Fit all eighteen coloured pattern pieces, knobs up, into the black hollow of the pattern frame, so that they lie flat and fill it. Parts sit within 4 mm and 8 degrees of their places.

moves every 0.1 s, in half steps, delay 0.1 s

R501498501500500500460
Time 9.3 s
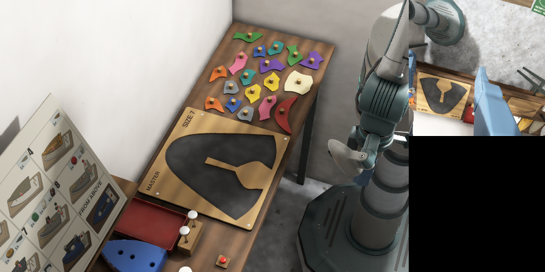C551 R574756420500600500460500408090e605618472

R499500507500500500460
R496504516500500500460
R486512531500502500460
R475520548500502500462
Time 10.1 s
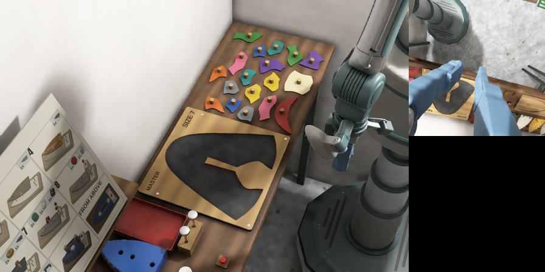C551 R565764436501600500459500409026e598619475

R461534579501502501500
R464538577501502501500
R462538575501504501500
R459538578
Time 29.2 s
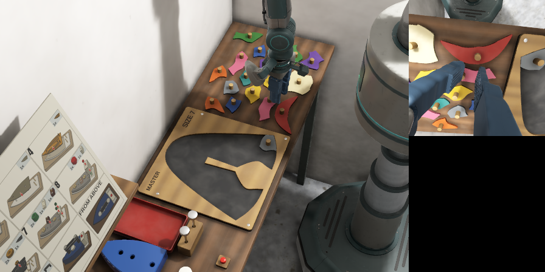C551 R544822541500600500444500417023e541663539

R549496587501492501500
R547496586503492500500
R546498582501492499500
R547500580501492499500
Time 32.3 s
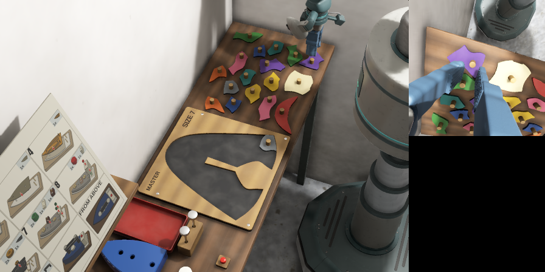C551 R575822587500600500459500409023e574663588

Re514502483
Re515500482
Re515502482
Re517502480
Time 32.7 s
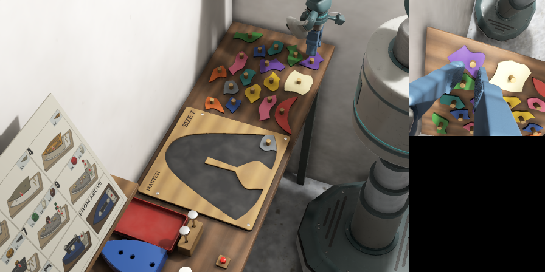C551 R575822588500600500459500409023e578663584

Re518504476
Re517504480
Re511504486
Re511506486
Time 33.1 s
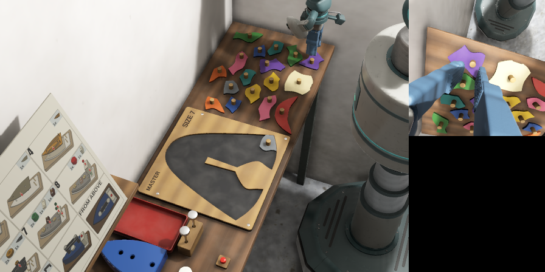C551 R575822587500600500459500409023e580663581

Re513504484
Re513504484
Re513504484
Re513504484
Re513504484
Re513504484
Re513504484
Re513504484
Re513504484
R500496497e507502490
R500498497e514504483
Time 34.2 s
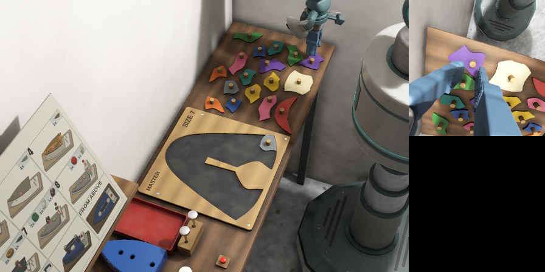C551 R575822588500600500459500409023e580663582

Re508502489
hold
hold
R501498499
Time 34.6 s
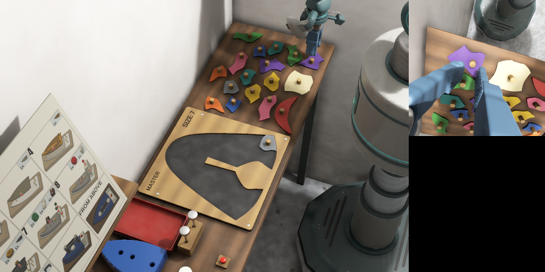C551 R575822587500600500459500409023e582663579

hold
R501496496e504500493
Re506502489
Re510502487
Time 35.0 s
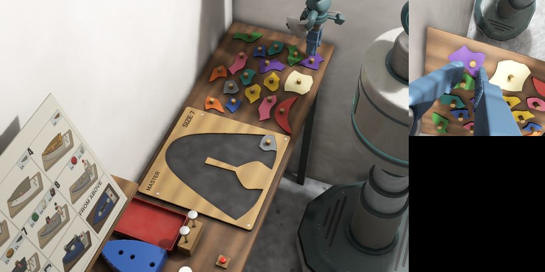C551 R575822588500600500459500409023e582663579

R501496499e511502486
Re515504482
Re518506479
Re520506477
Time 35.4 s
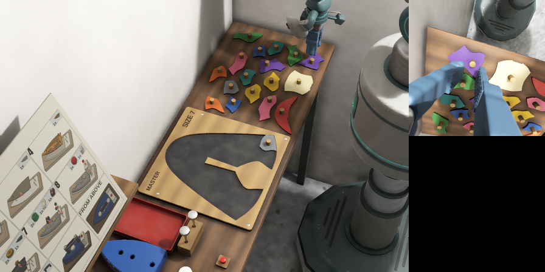C551 R575822587500600500459500409023e585663575

Re520508474
Re521510473
Re522510472
Re522512472
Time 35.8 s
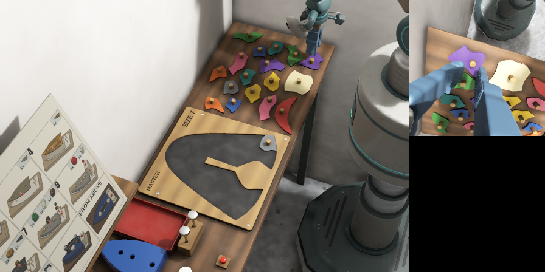C551 R575822587500600500459500409023e590665570

Re522514472
Re522514472
Re522516472
Re522516474
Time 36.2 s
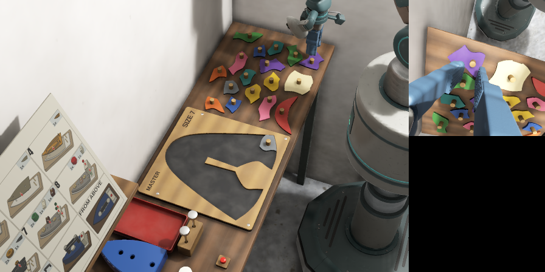C551 R575822587500600500459500409023e595667563

Re520516477
Re515514482
R499500499e511512486
Re507512490
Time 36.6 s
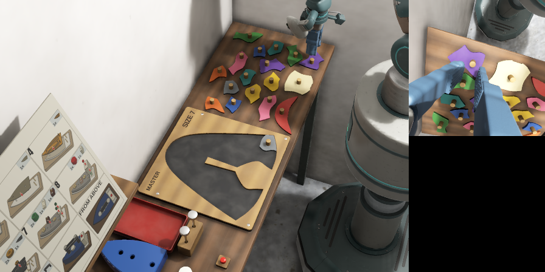C551 R575822587500600500459500409023e600670557

R501500499
hold
hold
hold
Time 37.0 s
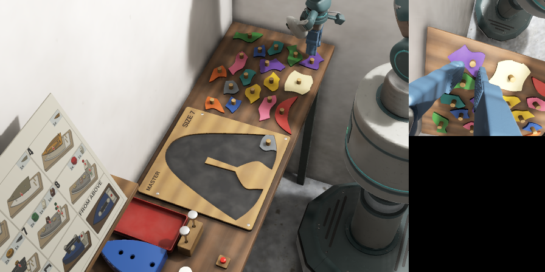C551 R575822587500600500459500409023e601672556

hold
hold
R503506497
R503514497
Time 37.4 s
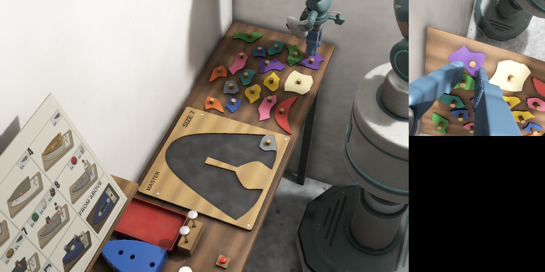C551 R575822587500600500459500409023e601672556

R501518499
R503520500
R504520499
R503516497
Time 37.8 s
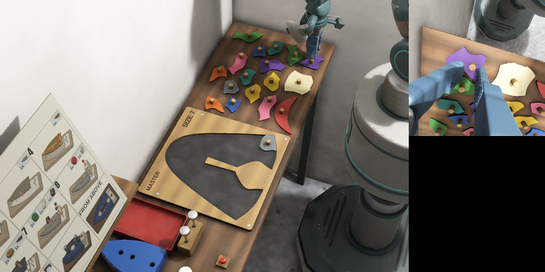C551 R575827588501600500459500409023e598674559

R501512496
R501510496
hold
R500500497
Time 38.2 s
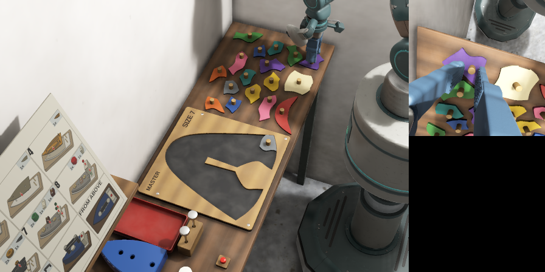C551 R575830587500600500459500409023e596676562

hold
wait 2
R501500499
R503504500
R501508499
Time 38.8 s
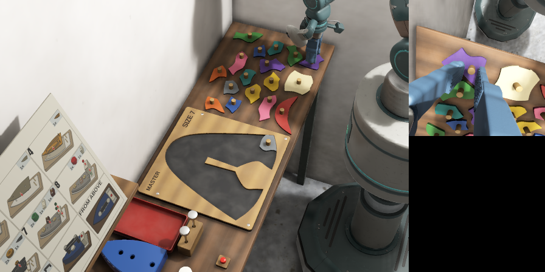C551 R575830587500600500459500409023e596676562

R499508499
R499508499
R500510500
R501508499
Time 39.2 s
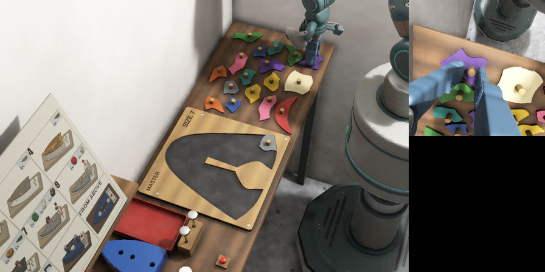C551 R575832587500600500459500409023e595678564

R503506497
R503504497
R503502497
R501500499
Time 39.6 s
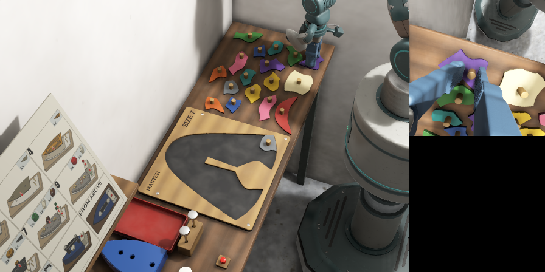C551 R575834587500600500459500409023e594679565

hold
hold
R500498497500500500487
hold
hold
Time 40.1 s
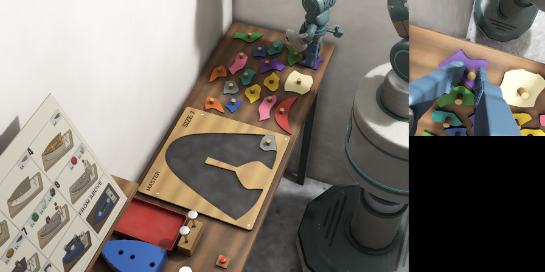C551 R575835587500600500459500409023e593679566

hold
hold
R501498499500500500496
hold
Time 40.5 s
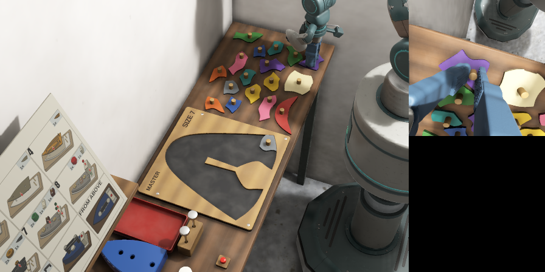C551 R575834587500600500459500409013e593679566

hold
R501494499
R501488499
R503478497
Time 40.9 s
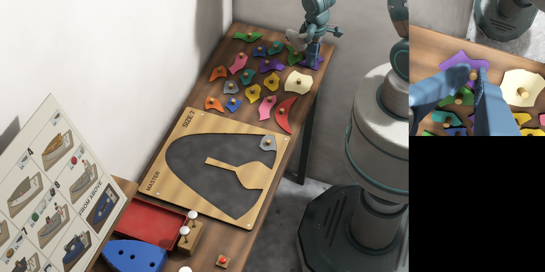C551 R575834588501600499459500409013e594679565

R503470497
R503468497
R501470496
R497478492500496500500
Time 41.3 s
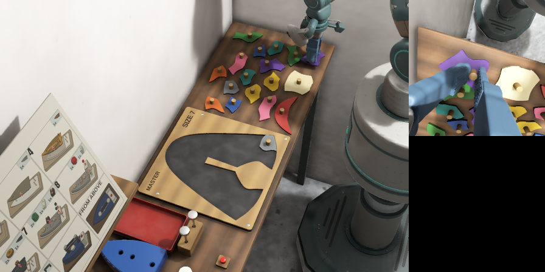C551 R576829587500600500459500409013e597675561

R490484485500490500500
R480492475500482500500
R471496463499476501500
R466498452499470501500
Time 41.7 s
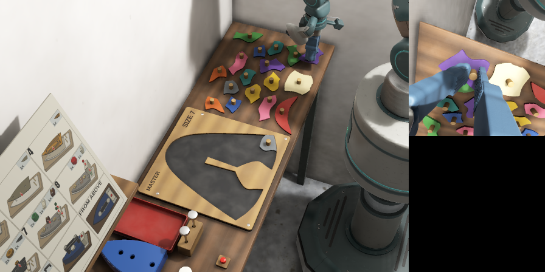C551 R573826584501600500466500406013e598673557

R461498445499466501500
R461498439499464501500
R461498439499464501500
R461496439497464500500
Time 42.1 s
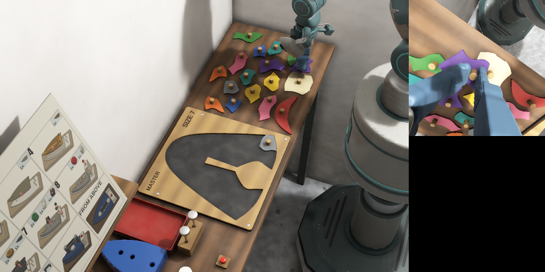C551 R565826573501600499491500400013e592673551

R461496439497464500500
R463498438499464501500
R466500438499464501500
R470500437497464500500
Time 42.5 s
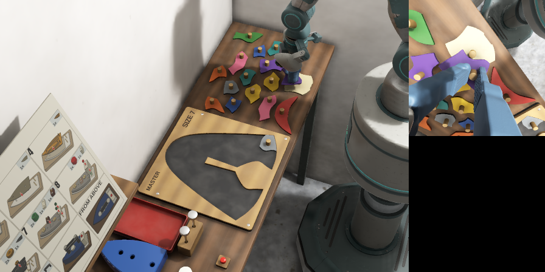C551 R556825560501600499518499402013e587673543

R471498435497464500500
R468498432497464500500
R468498429497464500500
R470498428497464500500
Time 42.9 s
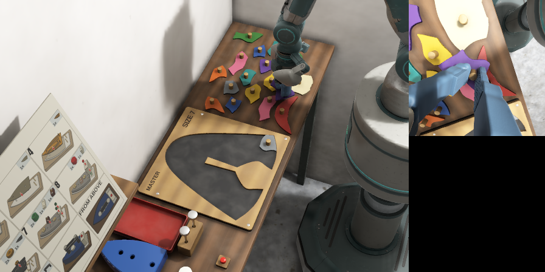C551 R549826546502600499544498410013e583673535

R474496429499464501500
R477496429499464501500
R480496429497464500500
R481494431497464500500
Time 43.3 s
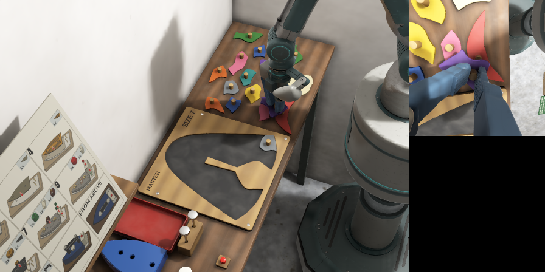C551 R543825531502600500567498426013e580674526

R481494431497464500500
R483496429497464500500
R485500429497464500500
R488502429499464499500
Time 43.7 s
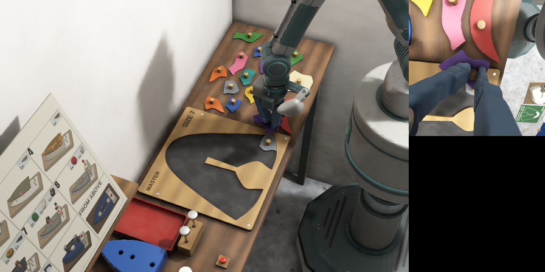C551 R539825515503600500585497447013e578675517

R491500432499464499500
R491498438497468500500
R494498446497474500500
R495498459499480499500
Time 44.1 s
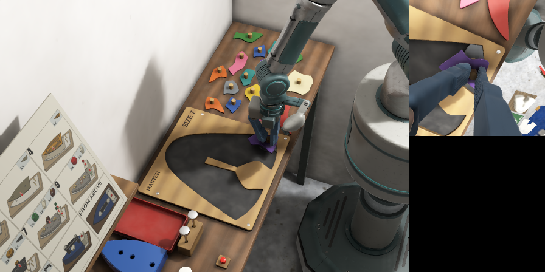C551 R536825500504600500596497472013e577676508

R497502475499488499500
R499506490499494501500
R500510497
R500512497
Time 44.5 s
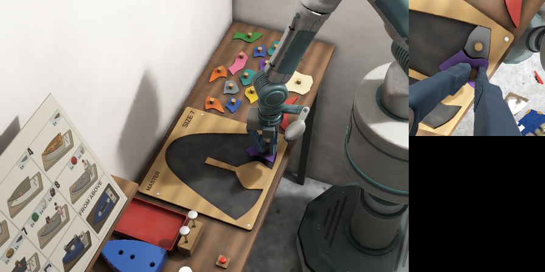C551 R535826494504600500598496482013e575678505

R499512496
R499510496
R499508496
hold
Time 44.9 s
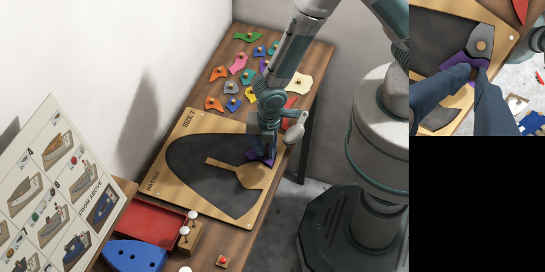C551 R534829493504600500598496482013e573680504

R503502500
hold
hold
hold
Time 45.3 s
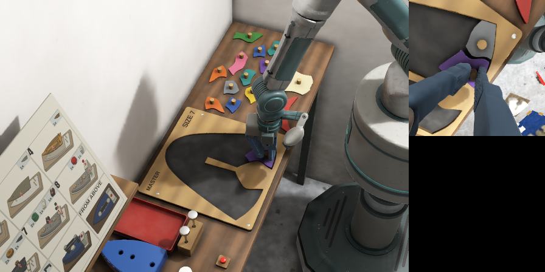C551 R534831493504600500598496482013e572680503

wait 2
R501498504
R503498506
hold
R503496500
hold
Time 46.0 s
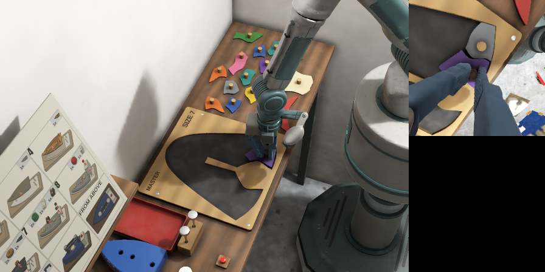C551 R534831493504600500598496482013e572680504

hold
R504498501500502500500
R504498501500504500500
R504498499500506500500
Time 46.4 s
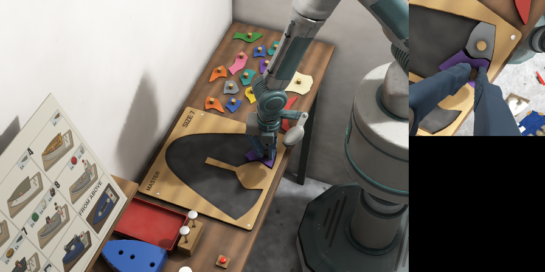C551 R534831493504600500598496482013e572680503

R504496499500506500500
hold
hold
R501498501
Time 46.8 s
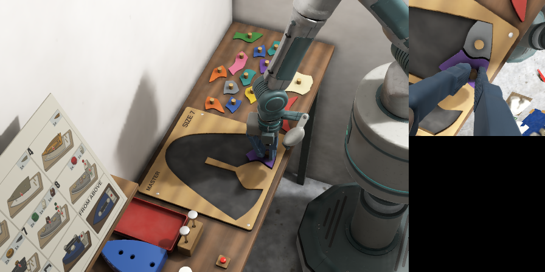C551 R535830493504600500598496478013e572680503

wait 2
R501498501
R501498501499502499500
R503500503
R503502503
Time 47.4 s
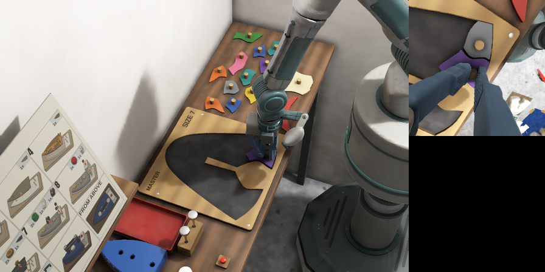C551 R535831493505600500597496478013e572680503

R501502501
R500502500
R500502500
R503502500
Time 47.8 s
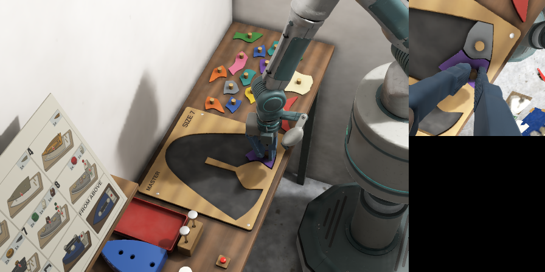C551 R534832493505600500597495477013e571681504

hold
R503502503
hold
R503500503
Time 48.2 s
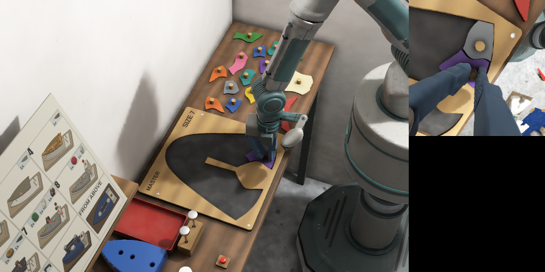C551 R534832493505600500597495477013e570682503

R503498500
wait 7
R503498500
hold
R504498499
hold
hold
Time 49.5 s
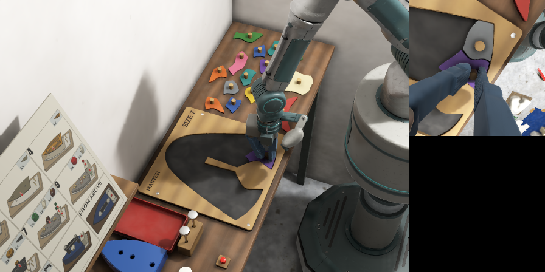C551 R535833493505600500597495477013e570682503

hold
R501498501500500500514
R501498501500500500505
hold
hold
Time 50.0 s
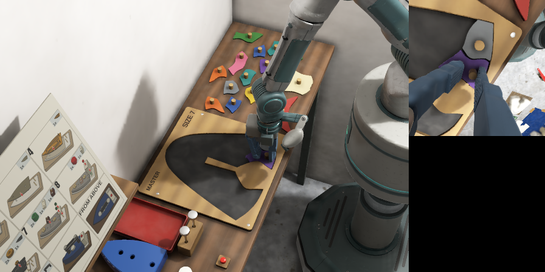C551 R535833493505600500597495477027e570682503

hold
hold
R504496501
R506494500
R506488500
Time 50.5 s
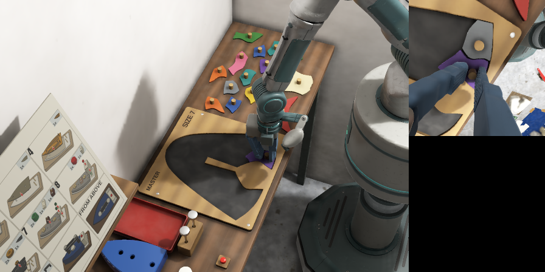C551 R535832493505600500597495477018e570682503

R504480501
R503472503
R501468501
R500472500
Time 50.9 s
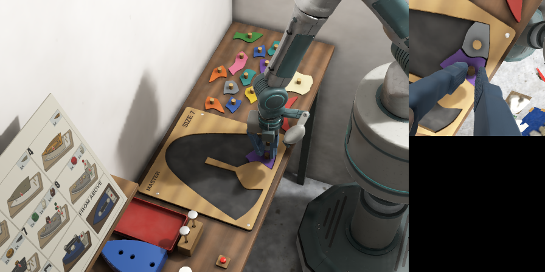C551 R535828493505600500597495477018e574679504

hold
hold
hold
hold
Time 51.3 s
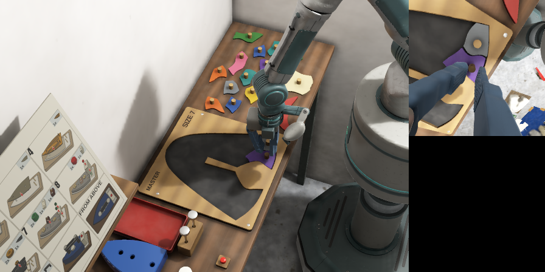C551 R535826493505600500597495477018e576677504

R504490507500504500504
R506484514500508500500
R507488527500516500500
R509496537500526500500
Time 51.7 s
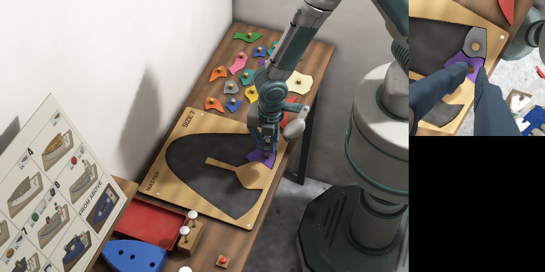C551 R536824495505600499596495473021e577676506

R513498544500532500500
R519498547500534500500
R519498549500536500500
R520498551500538500500
